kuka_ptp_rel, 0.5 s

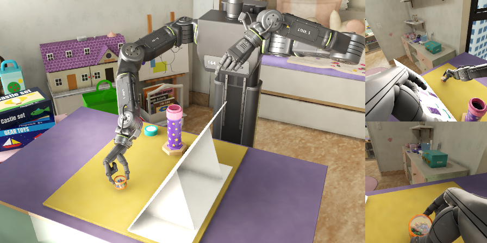R joints 84 25 -118 61 40 -30 133, 740 -170 49, 39 47 -79, 77 -64 0, 25, tips 12 10 104, 13 58 106, 5 37 54, -8 34 49, -18 34 44. L joints 111 55 -80 117 97 -65 67, 465 87 386, -11 -49 -87, -98 20 1, 38, tips 12 -5 104, 13 -74 105, 5 -37 62, -9 -34 55, -19 -33 49. Torso joints 699. Base. Camera 1560 408 868, -79 -33 -52, -39 92 0

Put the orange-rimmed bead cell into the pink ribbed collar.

R: PTP_REL {A1 15.58, A2 9.05, A3 -5.79, A4 17.10, A5 14.73, A6 5.22, A7 -17.20}
R: GRIP(9.9)
R: SET_ring({ring_x -0.9, ring_y 0.9, ring_z -0.9})
L: PTP_REL {A1 0.76, A2 -0.06, A3 -0.59, A4 -0.22, A5 0.44, A6 0.15, A7 -0.12}
SET_torso({t1 -1.9})
